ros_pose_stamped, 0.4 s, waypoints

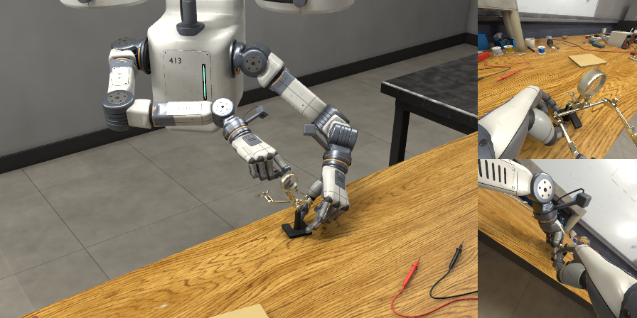R 395 276 47, 25 29 -92, 64 67 39, 0, tips 33 78 94, 29 112 120, 5 41 64, -10 38 59, -22 37 55. L 496 364 20, 30 -55 -78, -89 -46 -1, 19, tips 16 -24 124, 14 -70 125, 6 -45 63, -10 -42 56, -22 -42 51. Camera 1614 424 761, -87 -16 -46, -18 98 -2
right_pose: {position: {x: 0.3948, y: 0.2755, z: 0.0466}, orientation: {x: 0.363, y: 0.911, z: 0.187, w: 0.065}}
right_gripper: {position: 0.0000}
right_thumb: {thumb_x: 0.0331, thumb_y: 0.0780, thumb_z: 0.0944}
right_index: {index_x: 0.0288, index_y: 0.1121, index_z: 0.1200}
right_middle: {middle_x: 0.0054, middle_y: 0.0406, middle_z: 0.0637}
right_ring: {ring_x: -0.0102, ring_y: 0.0380, ring_z: 0.0586}
right_little: {little_x: -0.0222, little_y: 0.0373, little_z: 0.0545}
left_pose: {position: {x: 0.4961, y: 0.3644, z: 0.0200}, orientation: {x: 0.806, y: -0.490, z: 0.286, w: 0.166}}
left_gripper: {position: 0.0186}
left_thumb: {thumb_x: 0.0157, thumb_y: -0.0238, thumb_z: 0.1239}
left_index: {index_x: 0.0144, index_y: -0.0701, index_z: 0.1248}
left_middle: {middle_x: 0.0062, middle_y: -0.0448, middle_z: 0.0627}
left_ring: {ring_x: -0.0100, ring_y: -0.0420, ring_z: 0.0562}
left_little: {little_x: -0.0219, little_y: -0.0419, little_z: 0.0508}

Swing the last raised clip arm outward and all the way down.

right_pose: {position: {x: 0.3955, y: 0.2759, z: 0.0395}, orientation: {x: 0.363, y: 0.912, z: 0.182, w: 0.065}}
right_thumb: {thumb_x: 0.0335, thumb_y: 0.0788, thumb_z: 0.0945}
right_index: {index_x: 0.0290, index_y: 0.1057, index_z: 0.1231}
right_middle: {middle_x: 0.0054, middle_y: 0.0407, middle_z: 0.0636}
right_ring: {ring_x: -0.0103, ring_y: 0.0381, ring_z: 0.0586}
right_little: {little_x: -0.0216, little_y: 0.0376, little_z: 0.0548}
left_pose: {position: {x: 0.4952, y: 0.3632, z: 0.0140}, orientation: {x: 0.808, y: -0.490, z: 0.280, w: 0.172}}
left_gripper: {position: 0.0031}
left_thumb: {thumb_x: 0.0175, thumb_y: -0.0502, thumb_z: 0.1151}
left_index: {index_x: 0.0186, index_y: -0.0438, index_z: 0.1158}
left_middle: {middle_x: 0.0062, middle_y: -0.0448, middle_z: 0.0626}
left_ring: {ring_x: -0.0105, ring_y: -0.0415, ring_z: 0.0569}
left_little: {little_x: -0.0216, little_y: -0.0419, little_z: 0.0507}
